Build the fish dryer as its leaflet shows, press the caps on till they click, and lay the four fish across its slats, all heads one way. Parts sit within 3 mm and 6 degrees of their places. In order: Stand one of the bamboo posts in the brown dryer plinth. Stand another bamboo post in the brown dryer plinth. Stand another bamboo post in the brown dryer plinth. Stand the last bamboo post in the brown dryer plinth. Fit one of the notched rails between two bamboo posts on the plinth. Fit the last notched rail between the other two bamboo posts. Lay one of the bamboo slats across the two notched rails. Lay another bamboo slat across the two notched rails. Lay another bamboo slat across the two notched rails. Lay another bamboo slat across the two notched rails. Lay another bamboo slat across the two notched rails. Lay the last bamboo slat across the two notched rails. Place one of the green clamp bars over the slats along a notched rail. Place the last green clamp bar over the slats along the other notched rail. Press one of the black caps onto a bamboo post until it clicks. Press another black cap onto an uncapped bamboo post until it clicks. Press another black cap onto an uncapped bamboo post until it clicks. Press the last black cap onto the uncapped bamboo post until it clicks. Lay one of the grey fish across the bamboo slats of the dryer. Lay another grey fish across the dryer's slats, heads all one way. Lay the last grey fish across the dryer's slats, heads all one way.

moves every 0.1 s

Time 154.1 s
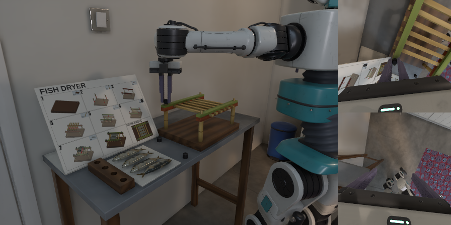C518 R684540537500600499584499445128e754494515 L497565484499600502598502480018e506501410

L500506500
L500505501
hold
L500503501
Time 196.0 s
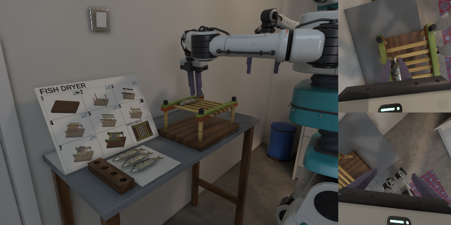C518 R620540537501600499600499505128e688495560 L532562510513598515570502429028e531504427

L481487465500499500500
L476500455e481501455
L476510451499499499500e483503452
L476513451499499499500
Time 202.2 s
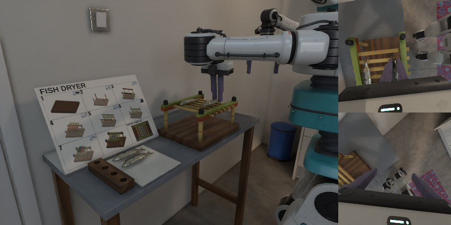C518 R620540537501600499600499505128e688496560 L554565492511598515578501437016e525505412

L500503500
L500503500
hold
hold
hold
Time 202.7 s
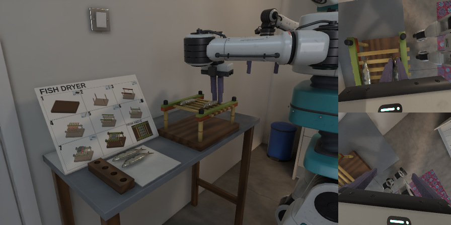C518 R620540536501600499600499505128e688496560 L554566492511598515578501437016e525506412

Re502495500 L500505500e500499500
L500510501500501500515e500501499
L500508501500501500511
hold
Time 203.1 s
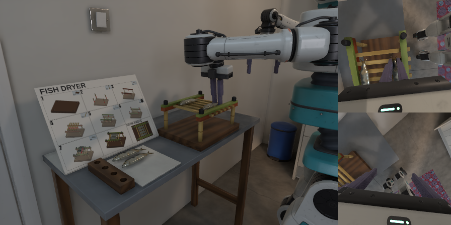C518 R620540536501600499600499505128e689494560 L554569492511598515577501436016e525506412

hold
hold
hold
hold
hold
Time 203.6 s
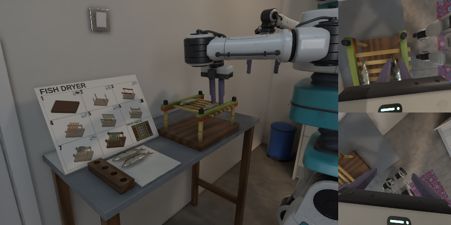C518 R620540536501600499600499505128e689494560 L554569492511598515577501436027e525506412

L499487500
L496474498500500500505
L483476489
L468486477500499500500
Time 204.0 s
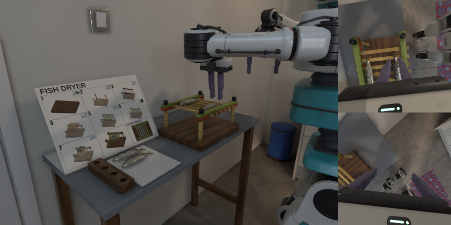C518 R620540537501600499600500505128e689494560 L551561490511598515577501436027e525503410

L460498470
L458507469
L457512470e496505464
L456513470e498503466
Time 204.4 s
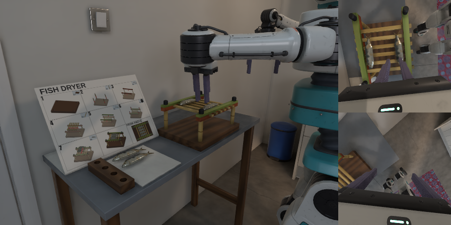C518 R620540536501600499600500505128e689494560 L533562477511598515578501437032e522505393

L457515468e500505466
L459518467e501505470
L460522470
L461525472500499500500
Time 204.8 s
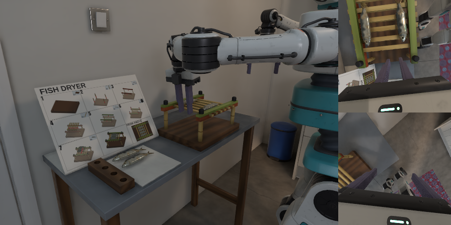C518 R620540536501600499600499505128e689495560 L515570462511598515578501437032e522507379

L460525472
L459525471
L460524470
L462523469
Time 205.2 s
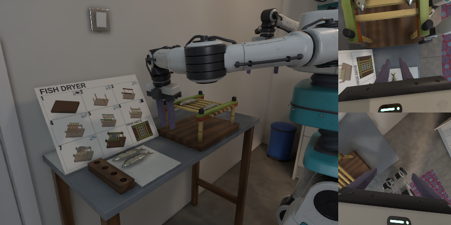C518 R620540536501600499600500505128e689495560 L498581449512598515578500437032e524511372

L462523469500499501500e502502492
L463523471
L469520478
L478516486
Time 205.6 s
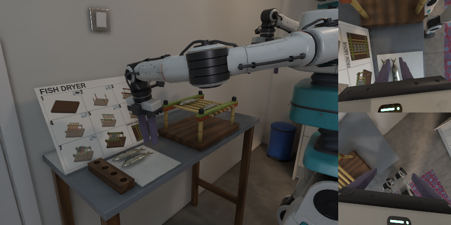C518 R620540536501600499600499505128e689495560 L482591437512598515578500438032e525513370

L488508495
hold
L500500500
hold
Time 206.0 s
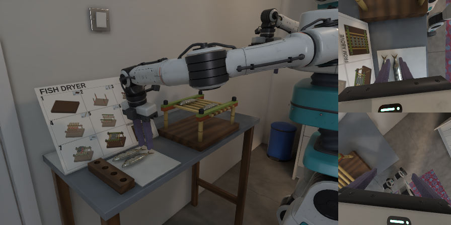C518 R620540536501600499600499505128e689495560 L479593435511598515578501438032e525514371

L500501500
L501508500
L501516500
L501519500
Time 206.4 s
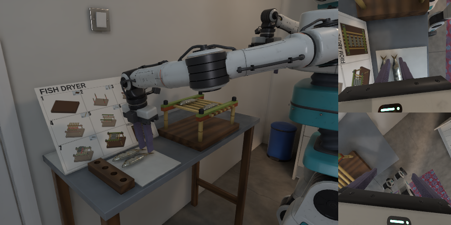C518 R620540536501600499600499505128e689495560 L480597435511598515579501438032e525516372

L501517500
L501510499
L500504500
hold
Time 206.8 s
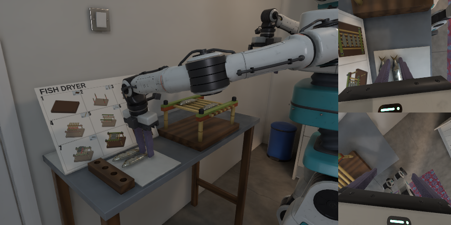C518 R620540536501600499600500505128e689495560 L480601435511598515578501438032e525518372

L500503499499500500495
hold
L500503499500500500500
L501503499500500500495
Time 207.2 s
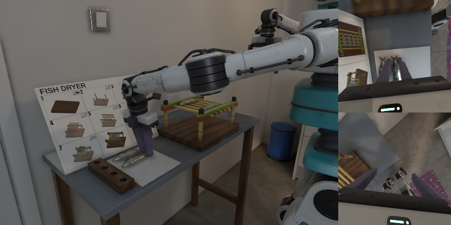C518 R620540536501600499600499505128e689495560 L480601435510598515578501438027e525518372

hold
L500503500500500499495
hold
L500503500500500500495
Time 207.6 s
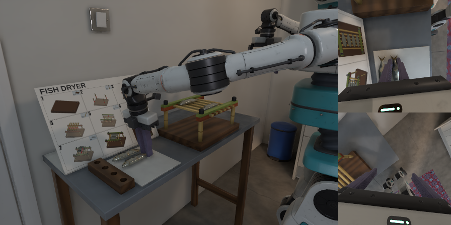C518 R620540536501600499600500505128e689495560 L480601435511598515578501438018e525518372

hold
L501503500500500500495
hold
hold
L502491502
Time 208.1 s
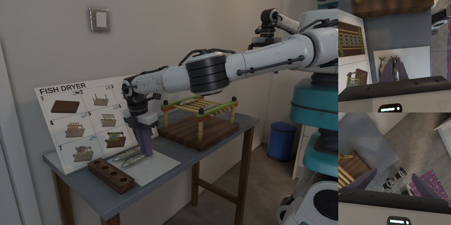C518 R620540536501600499600499505128e689495560 L480601435510598515578501438017e525518372

L506478507
L514470518
L522469528500501500500
L527469533e496488511
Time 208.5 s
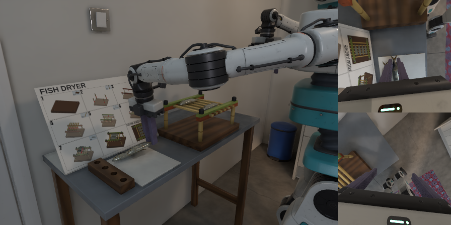C518 R620540536501600499600499505128e689495560 L486590442510598515578502438017e524514372

L529470534e496487513
L529472534500501499500
L529474533
L530474534
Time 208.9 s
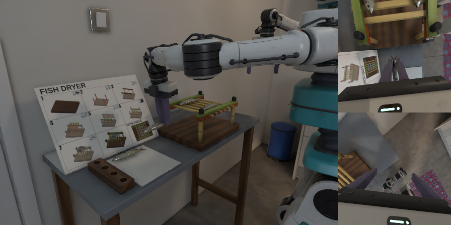C518 R620540536501600499600499505128e689494560 L498577458511598515578501437017e523510379

L532474535500501500500
L533475535
L533478536500501500500e500490528
Re500500500 L533483537e501490532
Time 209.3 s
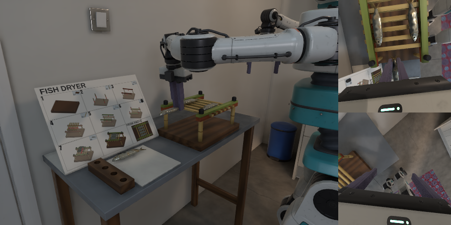C518 R620539536501600499600499505128e689494560 L512567473510598514577501436017e522506391

L534488539500501499500e503492535
L535491539500501499500
L535491539501501500500
L536495539501501500500
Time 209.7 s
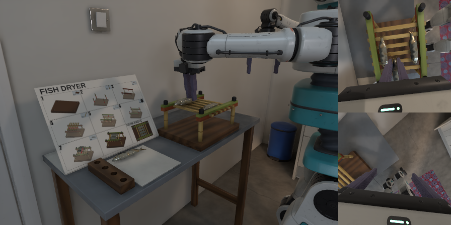C518 R620540536501600499600499505128e688495560 L527562491511598514576501435017e524503407

L534498538
L526504530
L518510521501501500500
L509510510
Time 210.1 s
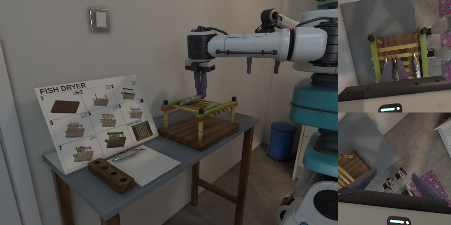C518 R620540537501600499600499505128e688495560 L539564504512598514575501434017e529504421

L502506503
L500504500e500499501
L500504500e500498501
L500502500
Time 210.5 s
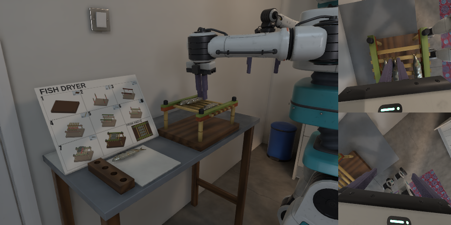C518 R620540536501600499600499505128e689494560 L540566505512598515575501434017e529505421

hold
hold
hold
L501505499
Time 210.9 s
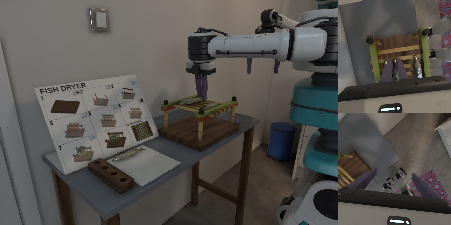C518 R620540536501600499600499505128e689495560 L539566505512598515575501434017e529505421

L502509499500499500514
L501507499500499500511
hold
hold
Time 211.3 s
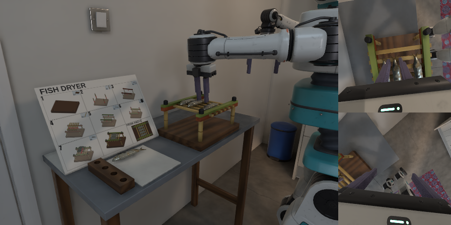C518 R620540536501600499600499505128e689495560 L540568505511598515576501435030e529506421

hold
hold
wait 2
L500488500
L498476497500500500504
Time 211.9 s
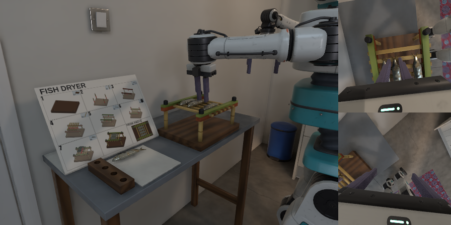C518 R620540536501600499600499505128e689495560 L540567505512598515576501435028e529505421

L484477487
L469486476500501500500
L463498469
L463507466499501500500e489500467
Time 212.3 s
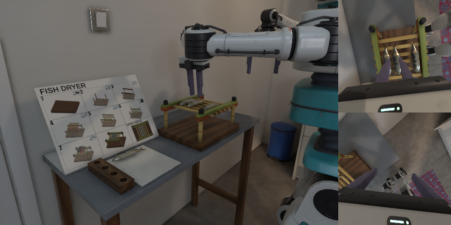C518 R620540536501600499600499505128e689495560 L529560496512598515575501434032e525503412

L462513464499501500500
L461515464500501500500
L461517465500501500500
L461520466
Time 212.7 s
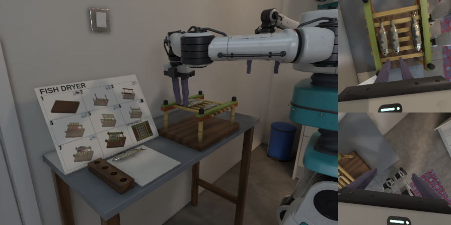C518 R620540536501600499600500505128e689495560 L512567480512598515574501433032e522506397

L463522467
L465524468500501501500e499505479
L464524467
L463523467500501500500
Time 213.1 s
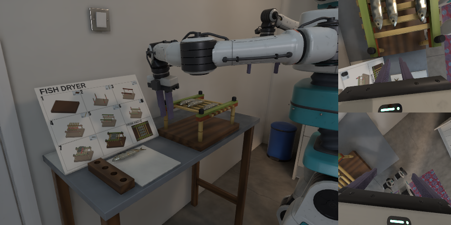C518 R620540536501600499600500505128e689495560 L496577465512598515573501432032e522509387

L464523467499501500500
L465522468
L465523468
L466523470500501501500
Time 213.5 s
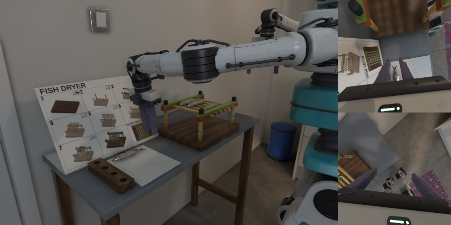C518 R620540536501600499600499505128e689495560 L481587450512598514572501431032e523513384

L472520476
L480516483
L490509491
L497503497
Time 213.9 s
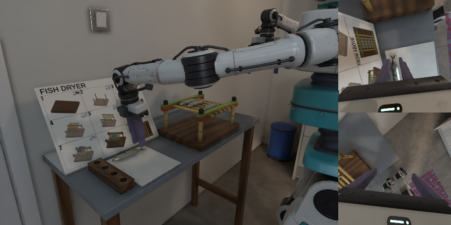C518 R620540536501600499600499505128e689495560 L472594442512598514572501430032e523516385

hold
hold
hold
hold
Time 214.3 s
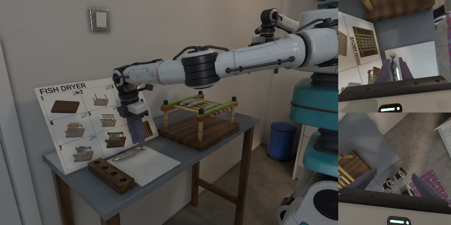C518 R620540536501600499600499505128e689495560 L472594442512598514572501430032e523516385

L499507502
L498514505
L498518505
L498517503
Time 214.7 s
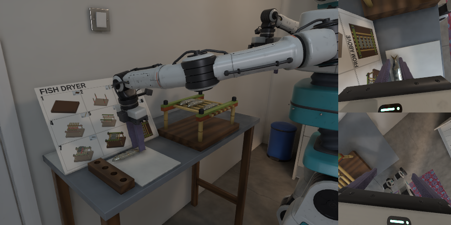C518 R620540537501600499600499505128e689495560 L471600444512598514572501430032e523519388

L500511501
hold
L500503499500501500495
hold
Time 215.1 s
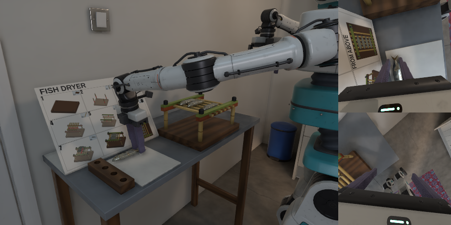C518 R620540536501600499600500505128e689495560 L471601444512598514571501430032e524520389

hold
hold
L500503500500500500495
hold
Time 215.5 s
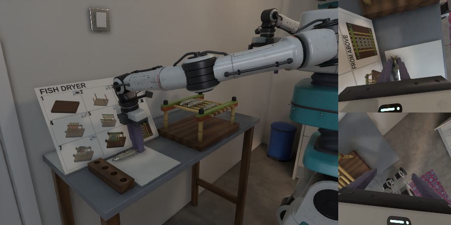C518 R620540536501600499600500505128e689495560 L471601444512598514571501430022e524520389

L500503500500500499495
hold
L500503500500500500495
hold
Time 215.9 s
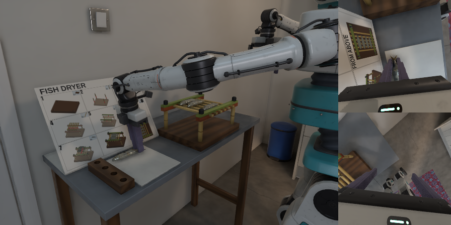C518 R620540536501600499600499505128e689495560 L471601444512598514571501430017e524520390

L500503500500500500495
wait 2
L504489502e498491494
L509475505
L520467514
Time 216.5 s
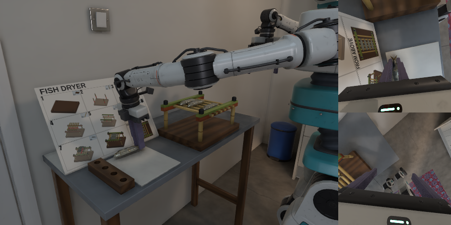C518 R619540536501600499600499505128e689494560 L473596445512598514571501430017e523517387

L531468522500499499500
L536469525
L536470525500499499500
L536469525e498488503
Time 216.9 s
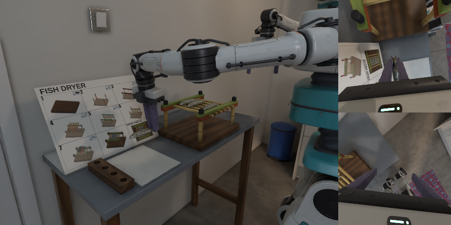C518 R620540536501600499600499505128e689494560 L487582455511598514572501431017e523512383

L536468525e498485506
L536469525
L536472526500499499500
L537476527
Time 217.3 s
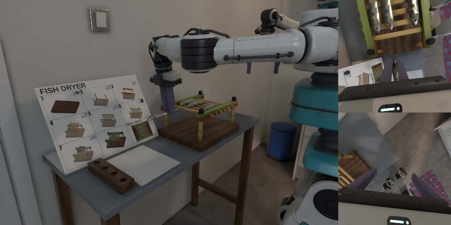C518 R620540536501600499600499505128e689495560 L503569467512598514573501432017e522507387

L539480528500499500500
L541485529e500491521
L542490529
L543494529500499499500
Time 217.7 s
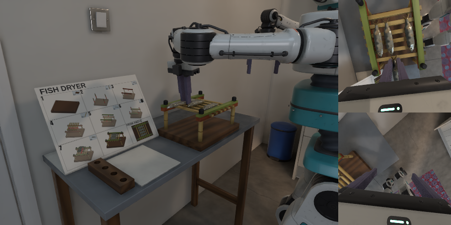C518 R620540536501600499600499505128e688495560 L521562479511598514574501432017e522503396

L543496530
L544499530
L542501529500499500500
L534506525
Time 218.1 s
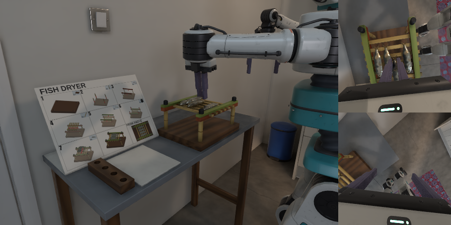C518 R620540536501600499600499505128e688495560 L539561493511598514575501434017e525503410

L525509520e507500520
L514508512e504501510
L505505504
L501504501
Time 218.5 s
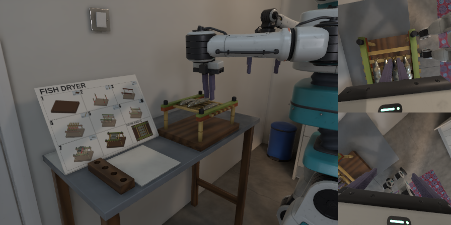C518 R620540536501600499600499505128e689495560 L546565498511598514575501434017e527504416

L500503500
L501502500
hold
hold
hold
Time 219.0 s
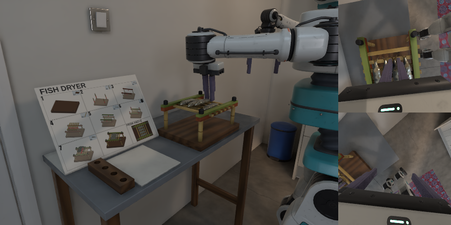C518 R620540536501600499600499505128e689495560 L547566499511598514575501434017e527505416

L501506499501501500500
L503511499501501500515
L503509499501501499511
hold
